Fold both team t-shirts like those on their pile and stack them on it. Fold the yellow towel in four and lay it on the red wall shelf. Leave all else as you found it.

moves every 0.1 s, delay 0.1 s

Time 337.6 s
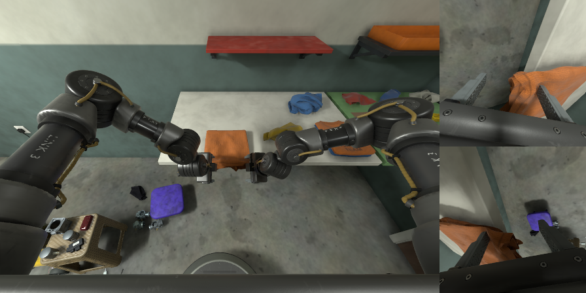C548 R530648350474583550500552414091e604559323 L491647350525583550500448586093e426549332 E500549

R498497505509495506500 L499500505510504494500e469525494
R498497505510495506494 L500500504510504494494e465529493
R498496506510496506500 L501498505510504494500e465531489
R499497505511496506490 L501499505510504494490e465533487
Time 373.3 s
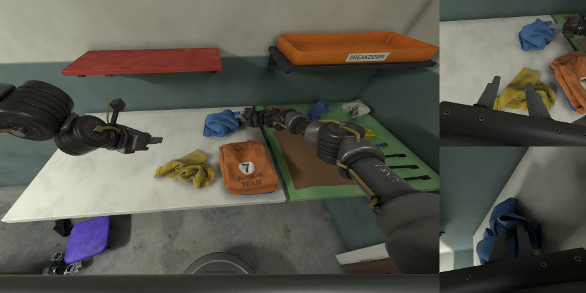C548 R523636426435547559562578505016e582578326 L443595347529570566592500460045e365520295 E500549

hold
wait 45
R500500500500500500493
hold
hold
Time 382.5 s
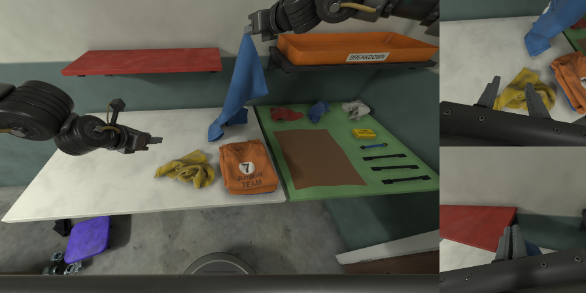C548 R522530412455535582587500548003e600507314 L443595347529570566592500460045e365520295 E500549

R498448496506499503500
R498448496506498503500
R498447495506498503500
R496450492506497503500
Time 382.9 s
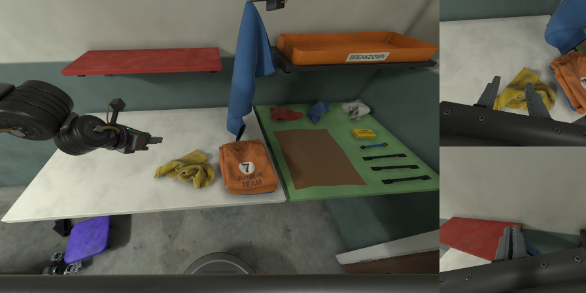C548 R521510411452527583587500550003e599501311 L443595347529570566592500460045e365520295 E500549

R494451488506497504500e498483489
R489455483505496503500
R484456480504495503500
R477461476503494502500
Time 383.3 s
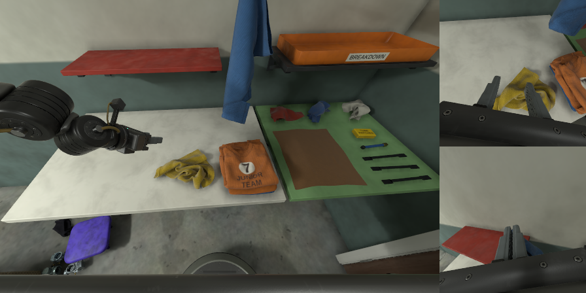C548 R518492406447519583584500554003e598495307 L442595347529570566592500460045e365520295 E500549

R473466474503494502500
R469472473503494502500
R468477474503495502500
R472484477502496502500
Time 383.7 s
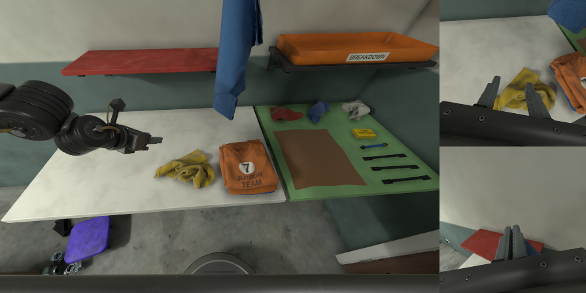C548 R507479396440514579580500560003e595490304 L443595347529570566592500460045e365520295 E500549

R478491483502497501500
R488496491501498501500
hold
hold
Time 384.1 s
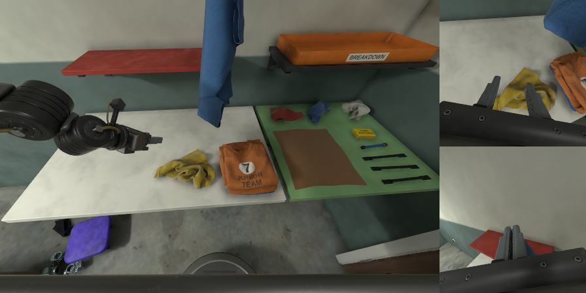C548 R500475390437512577578500563003e592487303 L443595347529570566592500460045e365520295 E500549

R501500499
hold
hold
hold
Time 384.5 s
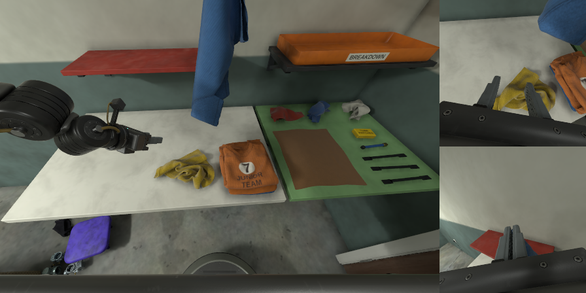C548 R500476390437512577578500563003e592487303 L443595347529570566592500460045e365520295 E500549

hold
E500496
E500476
E500445
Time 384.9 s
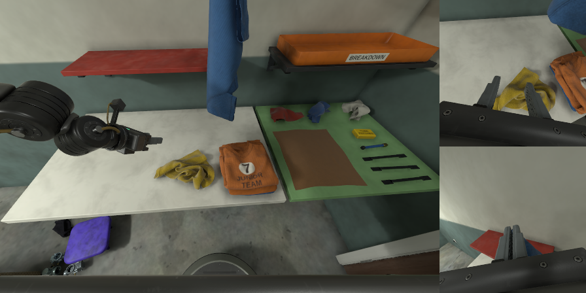C547 R500476390437512577578500563003e592487303 L442595347529570566592500460045e365520295 E500548

E500415
R500500500 E500400
E500408
E500436
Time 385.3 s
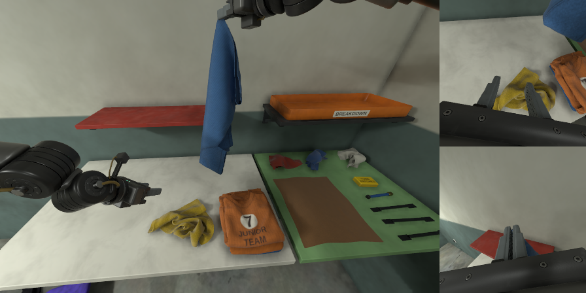C529 R500482386437512577578500563003e592494299 L443602344529570566592500460045e365527292 E500530

hold
hold
hold
hold
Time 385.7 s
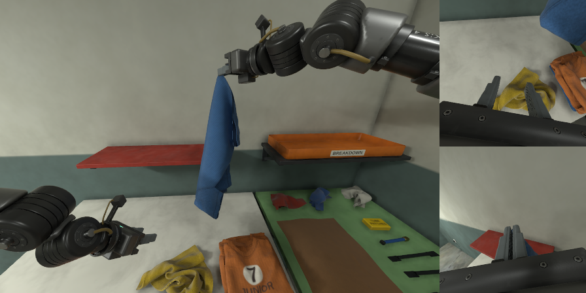C519 R500486385437512577578500563003e592498298 L443606342529570566592500460045e365531290 E500520

hold
hold
hold
hold
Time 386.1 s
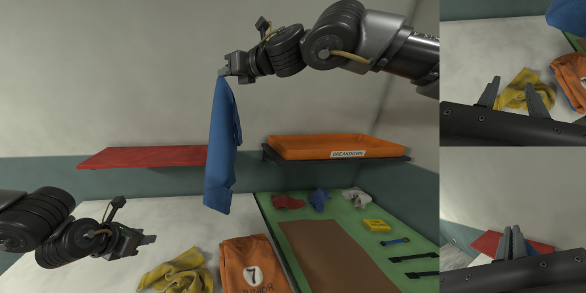C519 R500486385437512577578500563003e592498298 L443606342529570566592500460045e365531290 E500520

hold
hold
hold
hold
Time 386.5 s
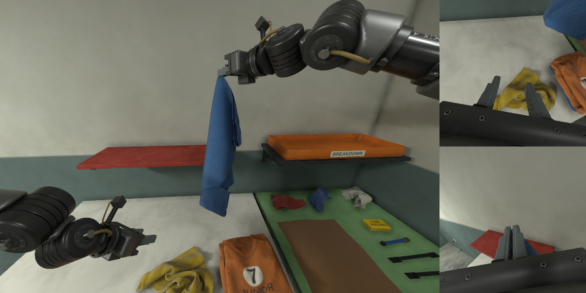C519 R500486385437512577578500563003e592498298 L443606342529570566592500460045e365531290 E500520

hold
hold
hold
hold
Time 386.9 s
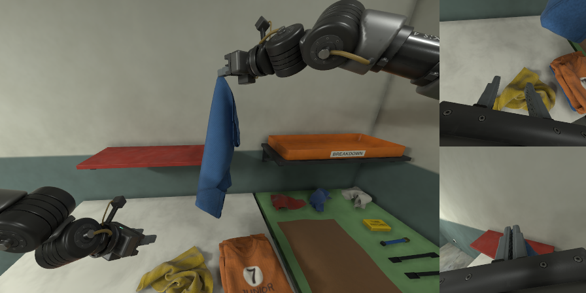C519 R500486385437512577578500563003e592498298 L443606342529570566592500460045e365531290 E500520

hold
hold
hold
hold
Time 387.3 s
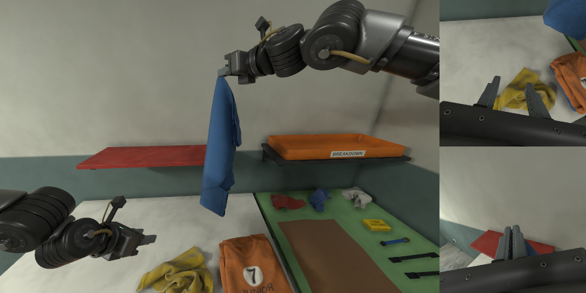C519 R500486385437512577578500563003e592498298 L443606342529570566592500460045e365531290 E500520

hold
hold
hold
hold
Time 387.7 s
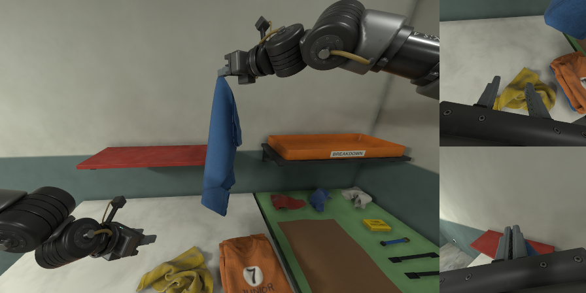C519 R500486385437512577578500563003e592498298 L443606342529570566592500460045e365531290 E500520

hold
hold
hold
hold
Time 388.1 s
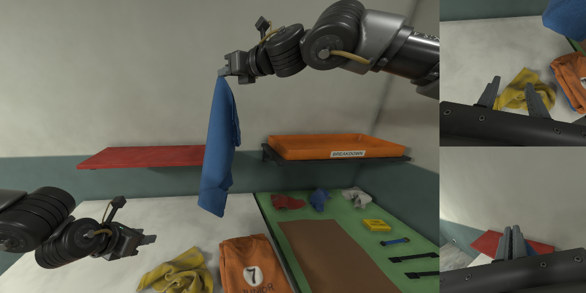C519 R500486385437512577578500563003e592498298 L443606342529570566592500460045e365531290 E500520

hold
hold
R504499498500502500500 L506494500501502499500
R508498495500504500500 L512487501503503498500
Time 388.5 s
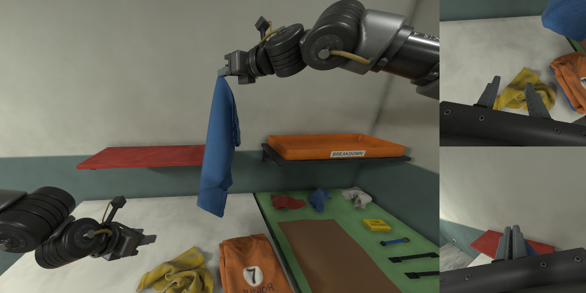C519 R500486385437512577578500563003e592498298 L443606342529570566591500460045e365531290 E500520

R514497492500507500500 L520478502505504497500
R517497491499509499500 L525472502507505497503
R519496491499510499500 L530468504508505496500
R517496491499510499500 L531467504508506496500
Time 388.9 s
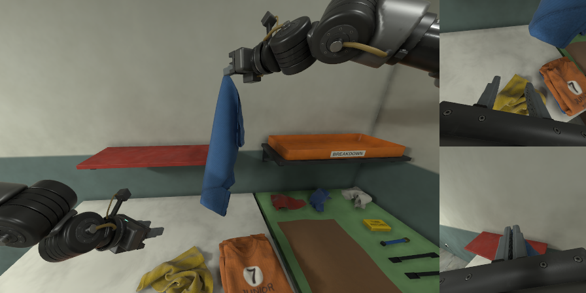C519 R505485383445513583583500555003e594495295 L450597343536564568589500454046e367528291 E500520

R516497491499510500500e501487485 L532467504508506495495e514483505
R515497491499510500500 L531467502507506495500e515482504
R515497491499510499500 L530466501507505495500
R514498492499511499500 L530464500508506496500
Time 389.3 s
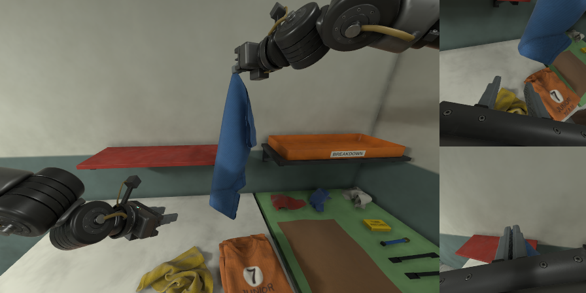C519 R511484379456514589590501544003e595491289 L463584345544554571585499448043e373522293 E500520

R513498493499511499500 L530464501509506495500
R511498493500511499500 L529465502508506494500
R510497493500511500500 L528465502508506493500
R509498493499511500500 L528463500509506493503
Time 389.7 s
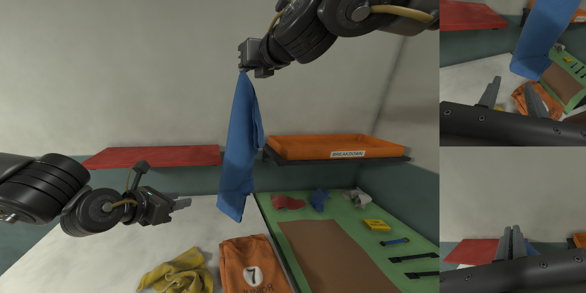C519 R516483377468515594595500533003e592487285 L473572345552545573581500442043e377517295 E500520

R509498493499511500500 L527463498510506492500e504499502
R509498494499511500500 L527463497510506491500e504500503
R508498494500511500500 L526464497509506492495
R508498495499511500500 L525464497509506492494
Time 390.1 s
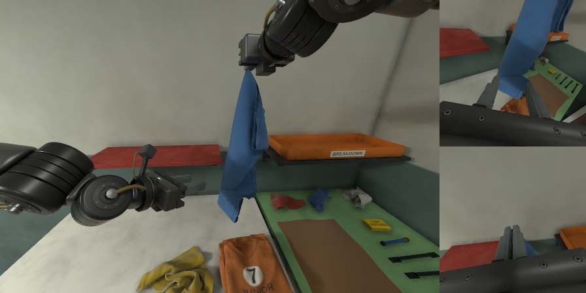C519 R520482374483516597599500517003e587483282 L485556345563528573576499435046e379516296 E500520

R507499495499511500500 L524464495509507492500
R507499495499511500500 L523465494510506492500
R504500495500509499500 L518470495508505493500
R503499497500506499500 L513479496506504495500
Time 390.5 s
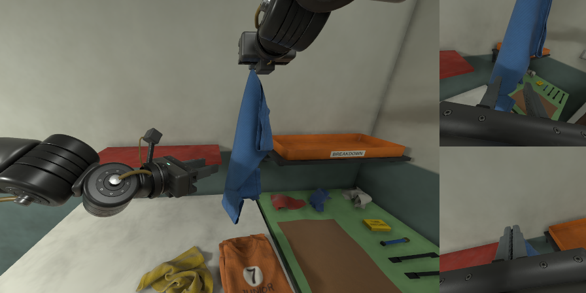C519 R523482372497517599600500503003e580479279 L494543343571512570570500429040e381517298 E500520

R502500499500504500500 L507488498503502497500
R501500500
hold
hold
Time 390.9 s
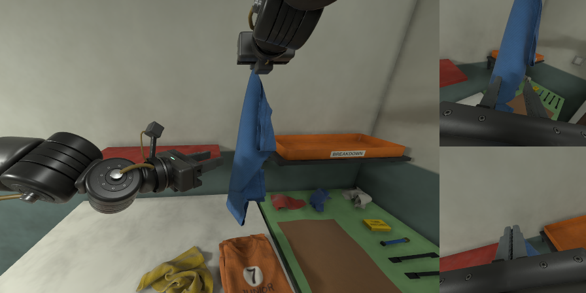C519 R523482371502517599600500498003e576478278 L497538342573507568569500427040e382519300 E500520

hold
hold
hold
B500500504
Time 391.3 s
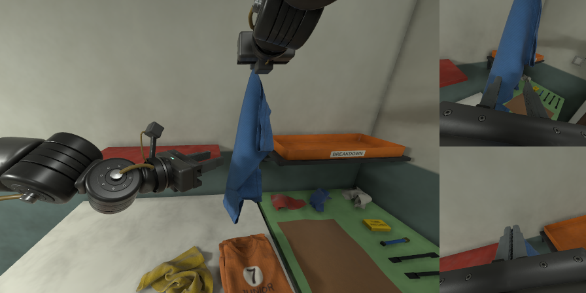C519 R523482371502517599600500498003e576478278 L497538342573507568568500427040e382519300 E500520

B499500511
B499500519
B498500526
R498499499 L498500499 B498500532
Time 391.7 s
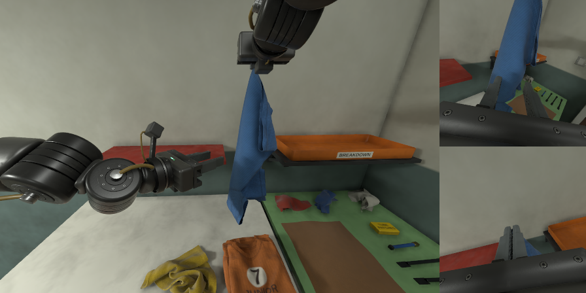C519 R523482371502517599600500498003e576478278 L497538342573507568569500427040e381519300 E500520

B497500539
B497500545
R499500499 B497500551
B497500557
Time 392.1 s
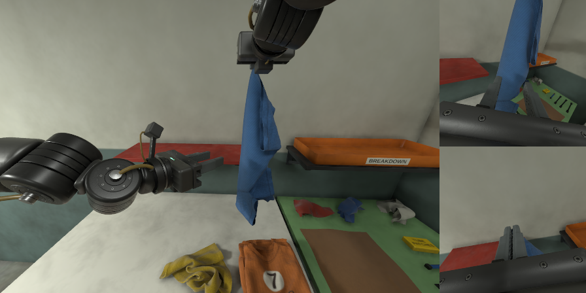C519 R523482371502517599600500498003e576478278 L496538342573507568569500427040e381519300 E500520

L499500500 B496500563
R498499500 B495500567
B495500572
R499499499500499500500 B495500577
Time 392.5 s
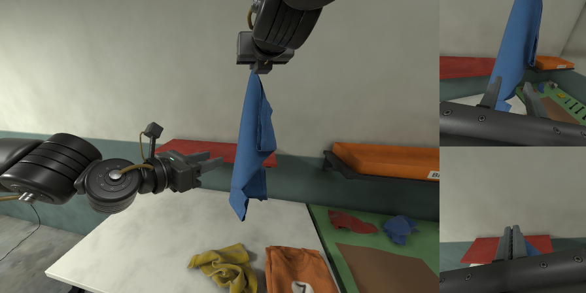C519 R523482371502517599600500498003e576478278 L496539342573507568569500427040e381519299 E500520

L499499499 B495500580
B495500582
B495499585
B494499588
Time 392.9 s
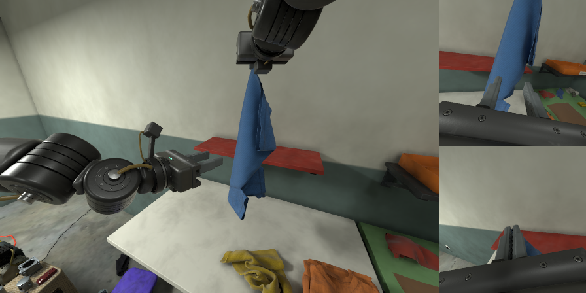C519 R522482371501517599600500499003e578478276 L496538342573507568568500427040e384519303 E500520

B494499589
B494499590
B494499590
B494499589
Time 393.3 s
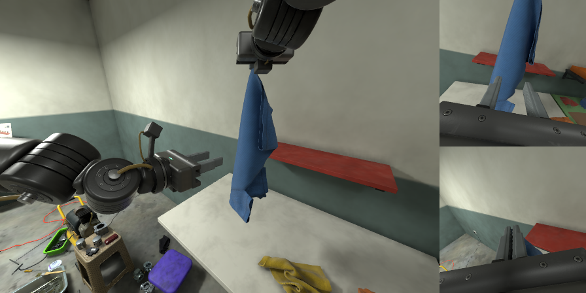C519 R522482371501517599600500499003e578478276 L496538342573507568568500427040e384519304 E500520

B495499588
B495499588
B494499587
B494499584
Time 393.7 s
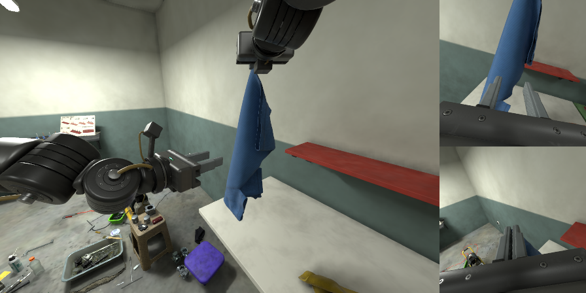C519 R523482371501517599600500499003e578478276 L496538342573507568568500427040e384519304 E500520

B495499579
B496499576
B496499572
B496499567
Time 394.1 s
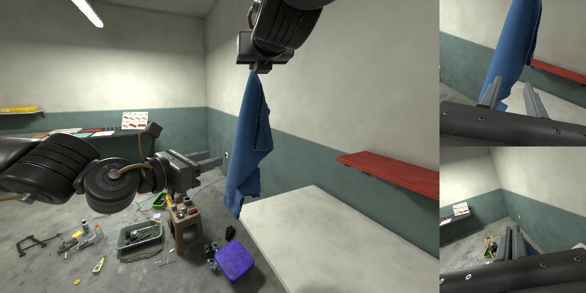C519 R522482371501517599600500499003e578478277 L496538342573507568568500427040e383519303 E500520

L501500500 B496499563
B496500558
B497500552
R502500499 B497500546
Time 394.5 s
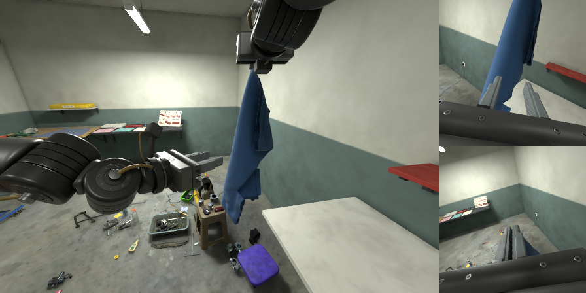C519 R522482371501517599600500499003e577478277 L496538342573507568568500427040e383519302 E500520

L502500500 B498500539
R502500500 B498500532
B499500526
L501500500 B499500519
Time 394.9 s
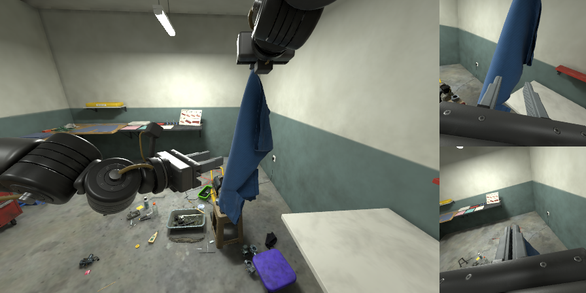C519 R523482371501517599600500499003e577478278 L496538342573507568568500427040e382519301 E500520

B499500511
R502500500 L502500500 B500500505
B505500501
B513500500
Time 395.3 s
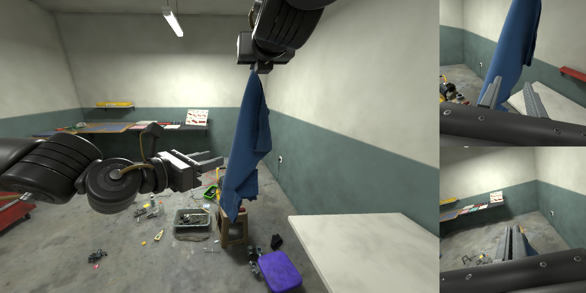C519 R523482371501517599600500499003e577478278 L497538342573507568568500427040e382519300 E500520

B523500500
B533500501
B541500502
B548500502
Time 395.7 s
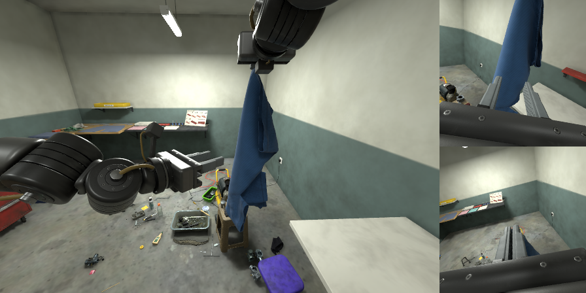C519 R523482371501517599600500499003e577478279 L497538342573507568569500427040e382519301 E500520

B555500501
B562500501
B567500501
B570500501
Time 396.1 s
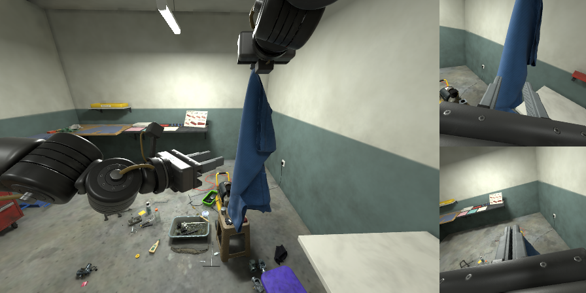C519 R523482371501517599600500499003e577478276 L497538342573507568569500427040e382519297 E500520

B574500500
B574500500
B575500500
L500500500 B573500500
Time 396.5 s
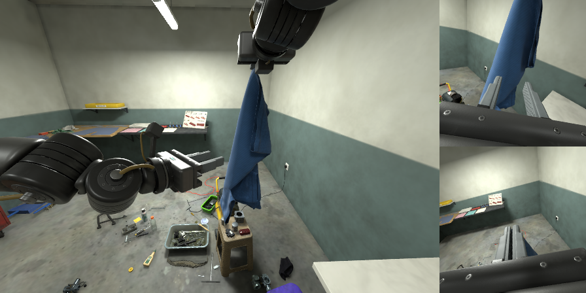C519 R523482371501517599600500499003e577478275 L497538342573507568569500427040e382519296 E500520

B571500500
B566500500
B563500500
B557500500
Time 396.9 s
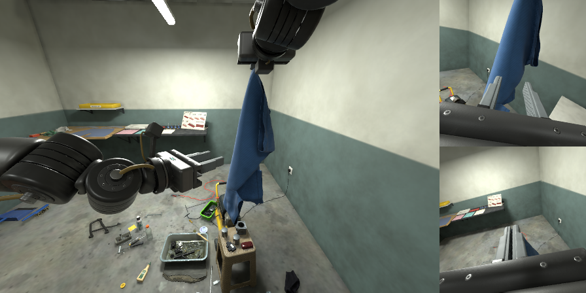C519 R523482371501517599600500499003e577478275 L497539342573507568568500427040e382519296 E500520

B549500500
B541500500
B533500500
B523500500
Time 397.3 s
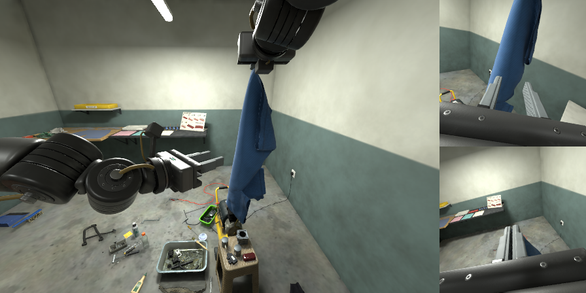C519 R523483371501517599600500499003e577478276 L497539342573507568568500427040e382519298 E500520

B514500500
B506500498
B501500494
B500500487
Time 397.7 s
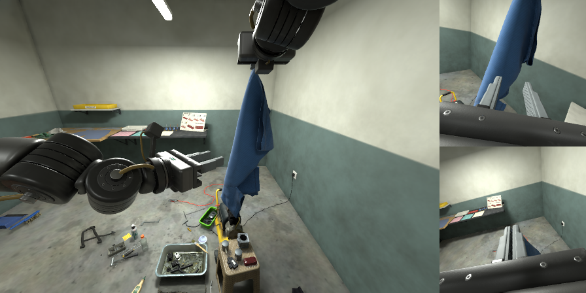C519 R523482371501517599600500499003e577478278 L497539342573507568568500427040e382519299 E500520

B501500480
R502500501 B502500473
L502501502 B502500466
B502500459
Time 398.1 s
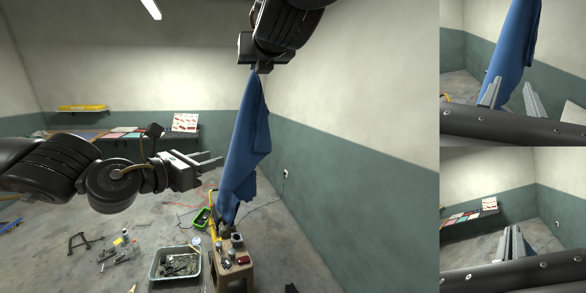C519 R523482371501517599600500499003e576478279 L497538342573507568568500427040e381519298 E500520

R501499498 B503500453
R502499498500501500500 B504500447
B504500441
L501500501500501500500 B504500435
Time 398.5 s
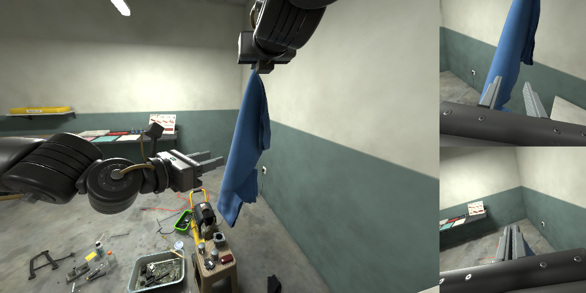C519 R523482371502517599600500498003e575478280 L497538342573507568568500427040e380519298 E500520

Le500499499 B505499431
B505499427
R502499499 B505499423
B505499419
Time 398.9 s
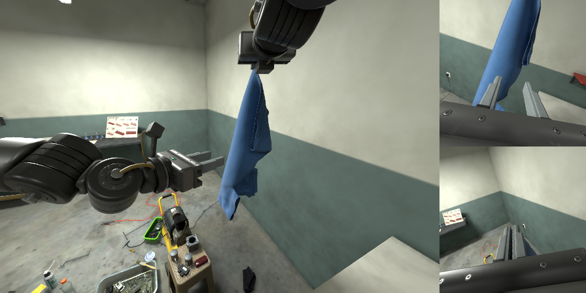C519 R524482371502517598600500498003e575478280 L497538342573507568568500427040e380519296 E500520

L501499499 B506499416
B506499414
B506499412
R501500499 L501500499 B506499410
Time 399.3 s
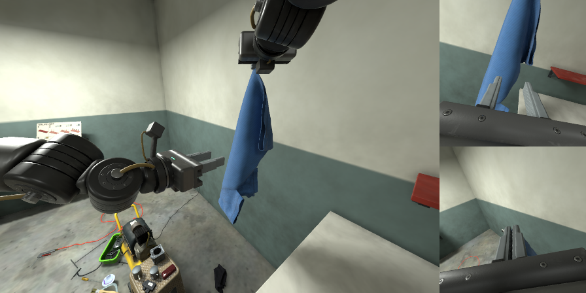C519 R524482371502517598600500498003e575478280 L497538342573507568568500427040e379519296 E500520

B506499410
B506499411
B506499412
B506499412
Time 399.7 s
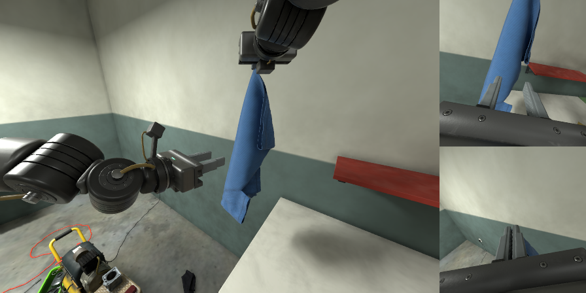C519 R524482371502517598600500498003e575478280 L497538342573507568568500427040e379519296 E500520

B505499414
B505499418
B505499420
B505499423
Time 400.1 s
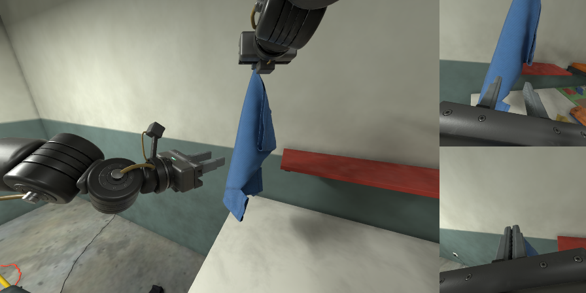C519 R524482371502517598600500498002e577478278 L497538342573507568568500427040e382519300 E500520

L499500500 B505499427
B504499433
R499499499 B504499439
R498499499 B503499444
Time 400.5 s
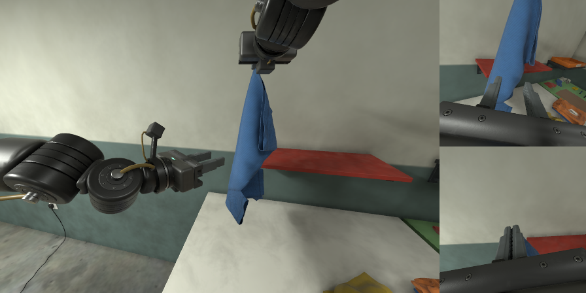C519 R524482371502517598600500498002e575478279 L497539342573507568568500427040e380519297 E500520

B503499449
L499500499 B503499455
B503499462
L499500500 B502499469
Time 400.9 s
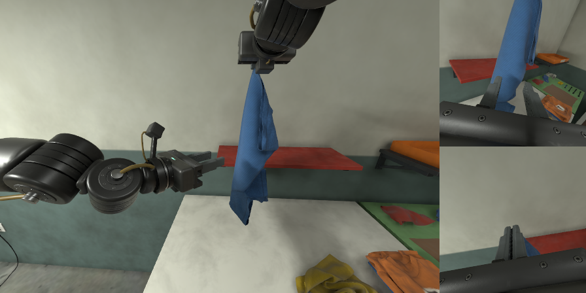C519 R524482371502517599600500498002e575478279 L497538342573507568568500427040e381519298 E500520

B501499477
R498499499 B500499484
R497499499 L498499499500499500500 B500499491
hold
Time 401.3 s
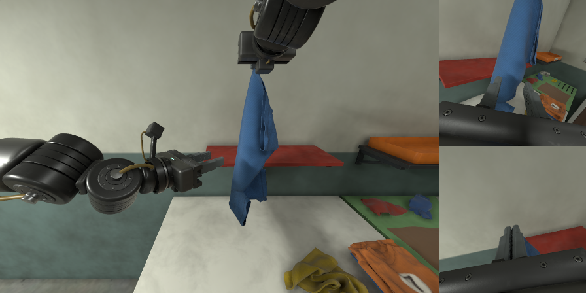C519 R523482371502517598600500498002e576478279 L497539342573507568568500427040e381519299 E500520

hold
hold
B500500500
hold
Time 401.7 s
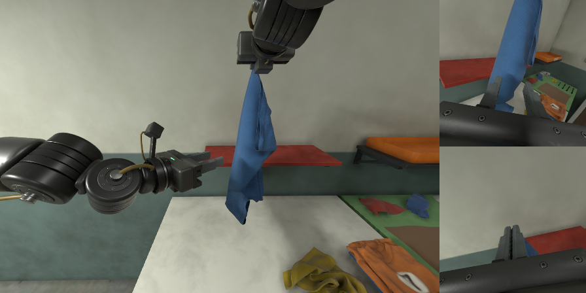C519 R523482371502517598600500498002e576478278 L497538342573507568569500427040e382519299 E500520

hold
hold
hold
hold
